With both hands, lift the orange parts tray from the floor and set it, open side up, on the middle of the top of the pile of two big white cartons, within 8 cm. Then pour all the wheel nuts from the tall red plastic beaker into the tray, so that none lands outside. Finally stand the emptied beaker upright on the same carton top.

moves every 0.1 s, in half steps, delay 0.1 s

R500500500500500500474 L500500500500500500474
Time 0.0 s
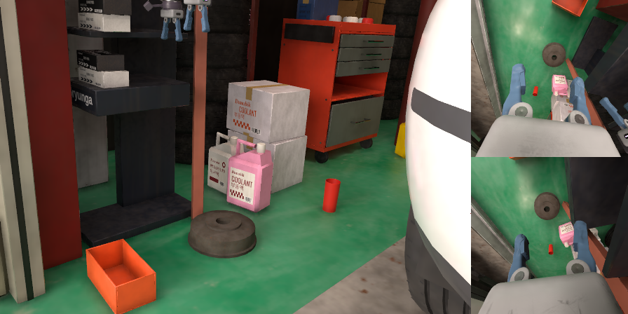C519 R447526626500600500431500572072e429415607 L473515573500600500431500572072e498428534

R496506491498498501500 L500508494498498501500
R485516475498496501500 L502522483496496501500
R474530455495492503500 L502542468495492503500
R462540435491486506500 L503560456491486506500
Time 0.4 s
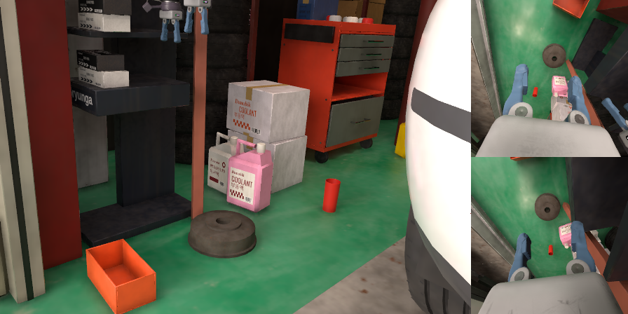C519 R445528624500600499430500571060e429416606 L473517572500600499430501571059e498428534

R454552419487480507500 L504574443488480509500
R448558404484474510500 L504584435484474510500
R442564397480470511500 L504592429480470511500
R441564393477466514500 L506594426479466514500
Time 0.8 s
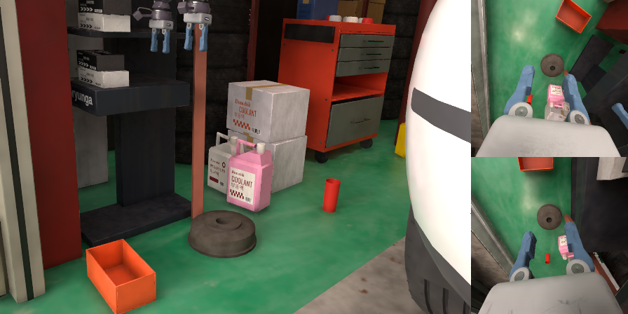C519 R438537610496600492422502562046e430421602 L473530562496600491422502562046e498435532

R441564393477466514500 L506596428477466514500
R441564393477464514500 L507596430477466514500
R442570395477466514500 L506600434477466514500
R446578403478468512500 L505604441479468514500
